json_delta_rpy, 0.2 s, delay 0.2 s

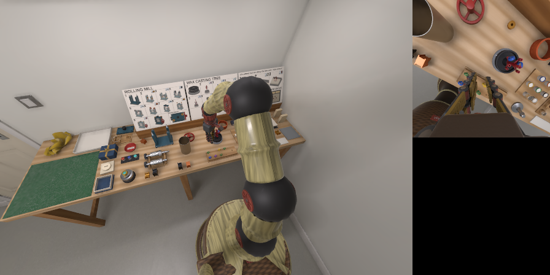R 595 -43 135, 1 -8 -100, 57 -82 7, 23. Camera 50 169 890, 59 -19 -79, -30 -95 0

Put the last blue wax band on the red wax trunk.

{"arm": {"position": {"x": -16.0, "y": 7.3, "z": -7.1}, "rotation": {"roll": 1.0, "pitch": 0.4, "yaw": 13.2}}}
